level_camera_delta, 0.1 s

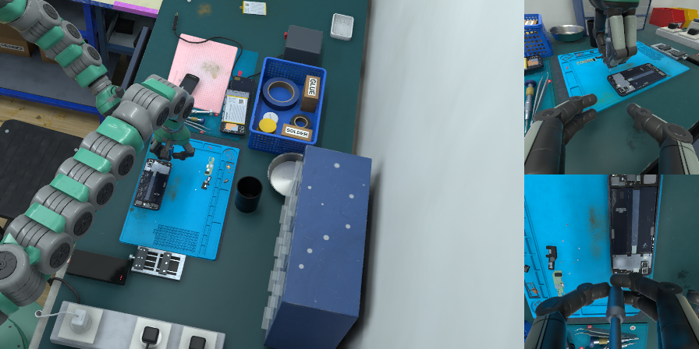R -59 1477 970, 0 100 0, -99 0 15, 0, tips 0 -10 130, 12 6 131, -12 9 131. L -158 1479 1041, 66 52 -55, -64 0 -77, 40, tips 0 29 145, 12 -28 146, -12 -28 147. Camera 1531, 11 84 53, 99 -13 0

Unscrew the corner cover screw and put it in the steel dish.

R500494500500500500499t500502498i500498499m500496498 L500500500500500500501t500500500i500500500m500500500
